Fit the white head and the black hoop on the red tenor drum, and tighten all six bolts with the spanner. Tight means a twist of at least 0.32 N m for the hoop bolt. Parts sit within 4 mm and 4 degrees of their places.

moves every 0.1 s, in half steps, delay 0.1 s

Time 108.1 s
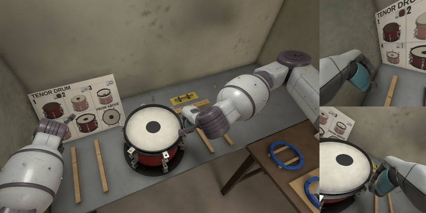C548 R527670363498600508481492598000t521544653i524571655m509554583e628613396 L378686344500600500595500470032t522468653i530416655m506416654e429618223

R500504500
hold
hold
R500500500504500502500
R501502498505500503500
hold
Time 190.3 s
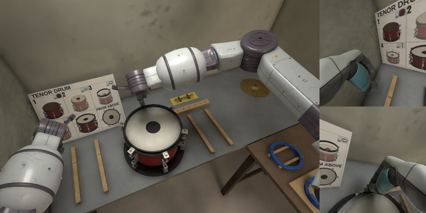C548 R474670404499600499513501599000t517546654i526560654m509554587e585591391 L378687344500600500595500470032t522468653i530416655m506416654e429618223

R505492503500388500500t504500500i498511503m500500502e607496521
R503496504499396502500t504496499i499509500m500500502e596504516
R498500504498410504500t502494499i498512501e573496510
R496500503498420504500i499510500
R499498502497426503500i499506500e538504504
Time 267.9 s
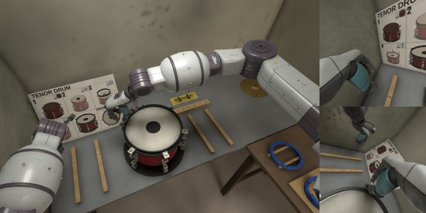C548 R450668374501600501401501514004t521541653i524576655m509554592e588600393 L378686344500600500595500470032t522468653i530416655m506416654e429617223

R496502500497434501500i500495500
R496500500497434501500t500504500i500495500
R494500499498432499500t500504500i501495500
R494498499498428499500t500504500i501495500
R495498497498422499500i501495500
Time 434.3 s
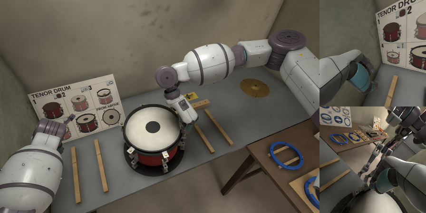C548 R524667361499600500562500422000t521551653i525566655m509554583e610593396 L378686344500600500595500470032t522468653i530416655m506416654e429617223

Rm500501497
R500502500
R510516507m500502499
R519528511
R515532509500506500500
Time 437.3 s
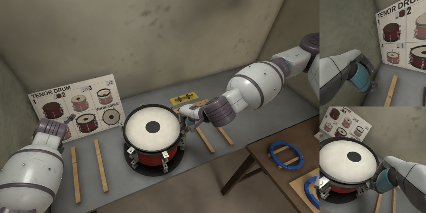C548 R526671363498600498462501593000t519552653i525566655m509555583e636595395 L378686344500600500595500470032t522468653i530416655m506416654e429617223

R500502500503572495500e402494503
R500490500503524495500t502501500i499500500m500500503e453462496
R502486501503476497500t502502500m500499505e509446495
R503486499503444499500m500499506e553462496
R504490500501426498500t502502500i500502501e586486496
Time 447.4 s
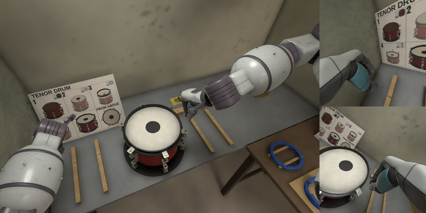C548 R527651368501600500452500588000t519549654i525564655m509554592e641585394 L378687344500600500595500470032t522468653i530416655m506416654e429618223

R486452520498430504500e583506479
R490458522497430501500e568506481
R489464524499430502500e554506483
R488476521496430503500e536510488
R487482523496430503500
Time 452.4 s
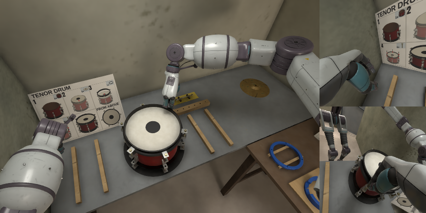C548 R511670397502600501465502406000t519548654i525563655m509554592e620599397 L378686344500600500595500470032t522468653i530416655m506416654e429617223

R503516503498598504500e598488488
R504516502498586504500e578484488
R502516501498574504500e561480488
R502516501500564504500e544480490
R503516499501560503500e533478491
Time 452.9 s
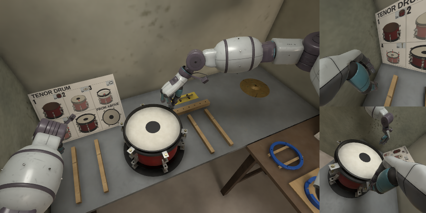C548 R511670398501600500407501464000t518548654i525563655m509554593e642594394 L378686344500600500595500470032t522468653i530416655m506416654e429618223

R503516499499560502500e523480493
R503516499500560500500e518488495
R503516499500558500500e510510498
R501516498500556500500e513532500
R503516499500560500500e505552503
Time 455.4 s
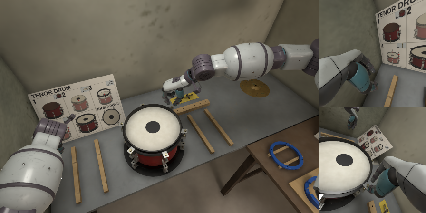C548 R511667399501600501405501530003t522541653i524575655m509554593e650598393 L378686344500600500595500470032t522468653i530416655m506416654e429617223

R495500502497432501500t499503500i500496500
R495498502497432501500t500504500e472524507
R496498500498432499500i501495500
R496500500498430499500t500504500i501495500
R495498497498422499500t500503500i501495500
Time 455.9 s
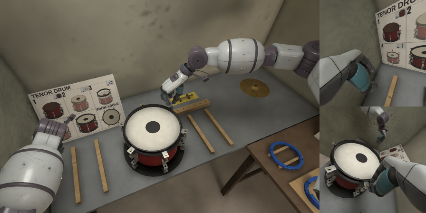C548 R511667400500600501405501470000t521544653i524571655m509554593e645602394 L378686344500600500595500470032t522468653i530416655m506416654e429617223

R493498497498412499500t500503500i500495500
R492498494498402499500t500503500i500496500
R493498492499390497500t500503500e381512509
R493498490499382497500t500504500e370498504
R494496489500378496500t500501500i501496499e367484498
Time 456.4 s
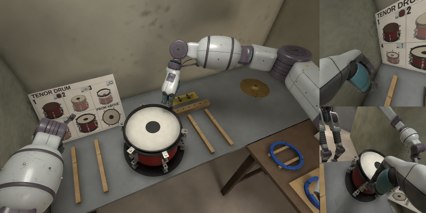C548 R509667399499600501467500406000t521548653i525566656m509554593e624608397 L378686344500600500595500470032t522468653i530416655m506416654e429617223

R495496487500376496500t500506498i501493498m500500498e374480490
R498496486502376496500t501509497i502490497m500499496e391480487
R501496487502400496500t501511497i502490497e419474489
R501496494503446495500i502490497m500500496e460478492
Rt501509497i501491497m500500496
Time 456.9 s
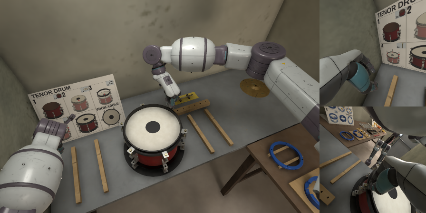C548 R509666396498600500560501420000t521549653i526564655m509553589e598603395 L378686344500600500595500470032t522468653i530416655m506416654e429617223

Rt500507498i500494498m500500496
Rt500504499i499498499m500501498
R500500500t500505499i500497499m500501501
Rt500503499i500499500m500501503
R504504502i500501500m500500505
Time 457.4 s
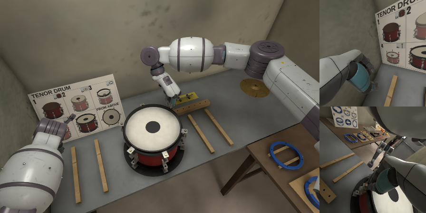C548 R509666396500600501562500422000t521548654i525563655m509554586e596602394 L378686344500600500595500470032t522468653i530416655m506416654e429617223

R511518510t501505499i500499500m500500505e506488501
R518530513500502500500t502514496i502487496m500500499e510484502
R511532510500506500500m500500496e508496502
R505526504500528500500t501511496i502488496m500500496e518510504
R499516502500570500500t501500500i500501500m500500497e545514508
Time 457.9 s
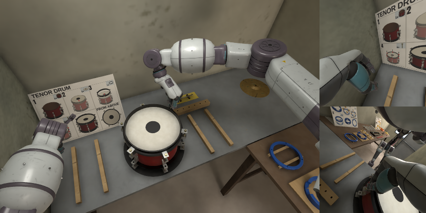C548 R512670397500600501559500419000t521550653i525564655m509555587e597600395 L378686344500600500595500470032t522468653i530416655m506416654e429617223

R497518501499604502500m500500502
R498516504499618502500t501502500i500501500m500500504
R499516506497620503500i500499500m500500505
R499516506498622504500m500500504e625508501
R500516504498618504500i500501500e626496495
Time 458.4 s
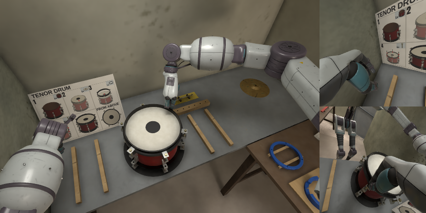C548 R511671397502600501469501405000t520549654i525565655m509554590e617604397 L378686344500600500595500470032t522468653i530416655m506416654e429617223

R500516504498606504500t501505499i500496499e611492490
R500516504498594504500t502511497i502487496m500500497e592490488
R501516503498584504500t501501500i499500500e574484488
R501512503500572504500t502501499m500500499e561484488
R501514503500566504500e542484491
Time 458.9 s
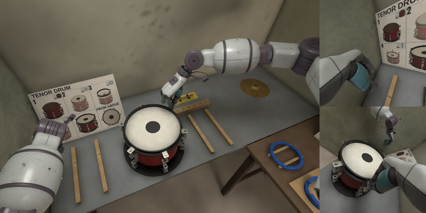C548 R511671398502600500407502463000t520550654i525564655m509554589e641599395 L378686344500600500595500470032t522468653i530416655m506416654e429617223

R501510503501564503500t502511497i502487496
R501510503501562503500t502508498i502491497m500500498
R501512503501562503500m500500497e522504495
R502514501500562500500t503506498i501497499e514530498
R502514501500562500500t503507498i500496498e504550500
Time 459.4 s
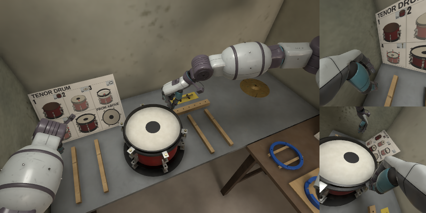C548 R511671398500600500401500513000t519549653i526563655m509554588e649596393 L378686344500600500595500470032t522468653i530416655m506416654e429617223

R501514503500570500500t503509497i500493497m500500499e495558502
R503514503503580499500t503510497i501491497m500500497e478544505
R502514501503588499500e454526509
R502514501503596499500t504511497i502489497m500500496e432516513
R502516501501602498500t504512497i502488496m500500496e409512515
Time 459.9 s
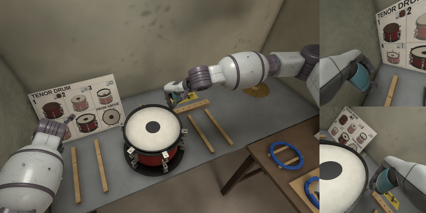C548 R511671398499600499436500577000t518550653i525565655m509554584e645605394 L378686344500600500595500470032t522468653i530416655m506416654e429617223

R502516501501610498500e388514514
R502514501502614496500t504508498i501493498m500501497e379520510
R500504500503582495500t503506498i500495498m500501501e407514505
R498492499503532495500t503505499i500496499m500500504
R499486502502468496500t504507498i501493498m500499505
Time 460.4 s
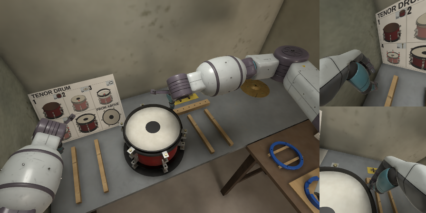C548 R512670399499600499513501599000t518550653i525565655m509555581e622608397 L378686344500600500595500470032t522468653i530416655m506416654e429617223

R502482501501416498500t504512496i502488496m500500502e584480495
R506488501500392500500t503508497i501492497m500500502e615482490
R504492500499390502500t503499499i500502499m500500504e615488485
R501500503499398502500t502492500i498511500m500500507e593494484
R497498505498408504500t502491500i498514501m500500507
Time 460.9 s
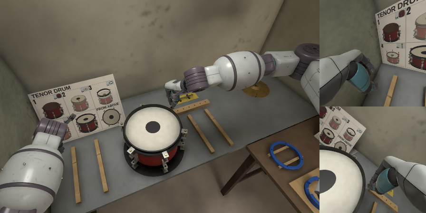C548 R512668399502600500441501581000t519549653i525565655m509554587e639605395 L378686344500600500595500470032t522468653i530416655m506416654e429617223

R496498505498416504500t501492501i499509501e554486488
R498498504498422504500i500503500
R498496504498428504500
R499500502496432503500
R497498503497432503500t501503500i500499500e495500502
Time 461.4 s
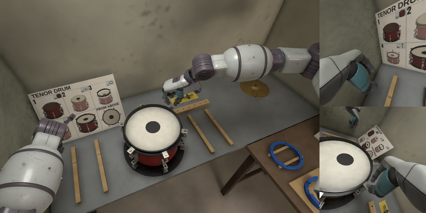C548 R511667399501600501404501528004t521540653i524575655m509554593e650603393 L378686344500600500595500470032t522468653i530416655m506416654e429617223

R495498502497432501500t500506500i500495500
R493498501497432501500t500507500
R494498499497430501500t500506500i501495500
R494500499498426499500t500505500i501495500
R495498497498416499500t500505500i501495500
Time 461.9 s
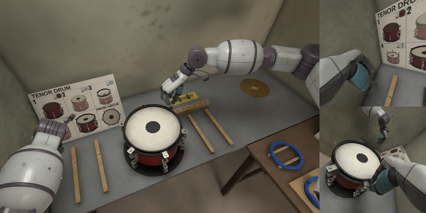C548 R510667400500600501408500461000t521547654i524570655m509554593e645605394 L378686344500600500595500470032t522468653i530416655m506416654e429617223

R493498497498406499500t500502500
R492500494498394499500t500505498i500495498m500500499e387514511
R491498491499384497500t501509497i501491497m500500496e369508507
R492498488500378496500t501514496i502487496e363502500
R495498487500376496500t501513496m500500496e368496494
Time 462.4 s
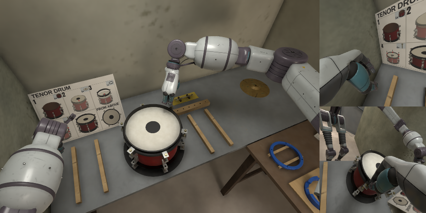C548 R509667399498600500475500403000t521551653i525566655m509555591e622610396 L378686344500600500595500470032t522468653i530416655m506416654e429617223

R498496486502376496500i502488496m500500496e383488490
R500496487502380496500t501510497i501490497m500500496e402486488
R501496489503418495500m500500496
R500498496501464494500i502491497m500500496
Rt501507498i501493498
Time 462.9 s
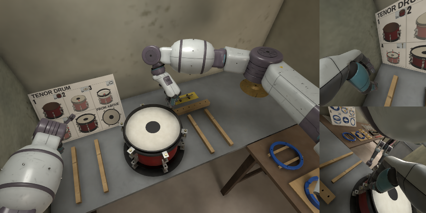C548 R509666396499600500561501421000t521551654i525566655m509555585e597608394 L378686344500600500595500470032t522468653i530416655m506416654e429617223

R502500501i501494498m500500499
Rt501508497i501492497m500500501
R502502501t501501500i500499500m500500503
R510514507t501502499m500500506e508492502
R518528513m500500507e516496503
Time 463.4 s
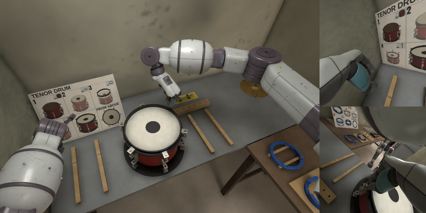C548 R510666396500600500562500422000t521548654i525564655m509555584e596608394 L378686344500600500595500470032t522468653i530416655m506416654e429617223

R515532511502506501500m500500506e516504503
R507530503500518500500t501505499i500498500
R500516500500556500500t501507499i500496499
R499518502500596500500t502509498i501493498m500500499e569518508
R498516504499616502500t502514497i502490497m500500496e600514509
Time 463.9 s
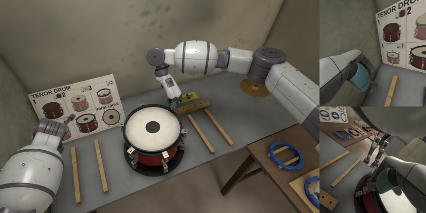C548 R512671397500600501547501412000t520549654i525565655m509555591e601609395 L378686344500600500595500470032t522468653i530416655m506416654e429617223

R501516503497620501500t502511497i501492497e614510507
R501516503497622503500t501502500i500499500e625508501
R498516504498620504500t502501499m500500502e628502495
R500516504498610504500e617496490
R500516504498598504500m500500504e598492488
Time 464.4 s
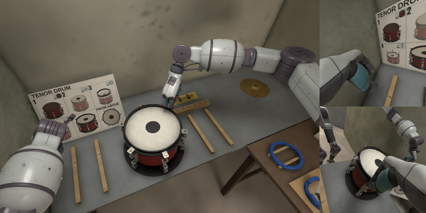C548 R511671398502600501438502421000t519549654i525565655m509554589e628609396 L378686344500600500595500470032t522468653i530416655m506416654e429617223

R500516504498588504500t503512497i502491497m500500499e581488487
R501516503500578504500t502504499i500498499m500500499e565488488
R501512503500570504500t502502500i500501500m499500500e549486490
R501514503501566503500m500500502e542488491
R503514503499566502500m500500503e528490493
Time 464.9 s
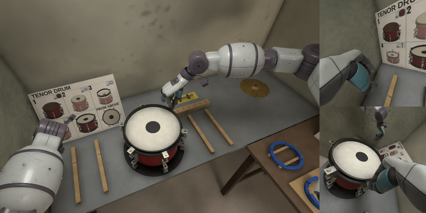C548 R511671398501600500402501483000t519549654i526563655m508554590e646605394 L378686344500600500595500470032t522468653i530416655m506416654e429618223

R503514504499566502500e520510494
R501516503502566501500e513534495
R501516503502566501500e503538497
R503516503502572501500
R504516502500578500500
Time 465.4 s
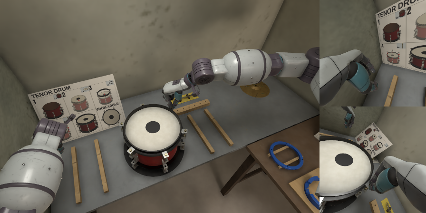C548 R511671398500600499409500541000t519548654i526563655m509554592e650607393 L378686344500600500595500470032t522468653i530416655m506416654e429617223

R502516501501582498500
R502516501501592498500e434514513
R502516501502604496500e408514517
R502516501502614496500e385520515
R500514500502616496500e379526510
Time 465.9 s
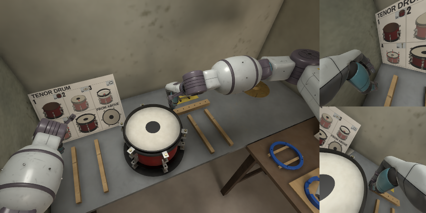C548 R512671399498600498468501595000t519548654i526563655m509554592e638611395 L378686344500600500595500470032t522468653i530416655m506416654e429617223

R500504500503582495500e410518504
R500492500503532495500
R499486502502468496500
R502484501501416498500m500500501e583474497
R505488503501392498500t502502499i499503501e610472491
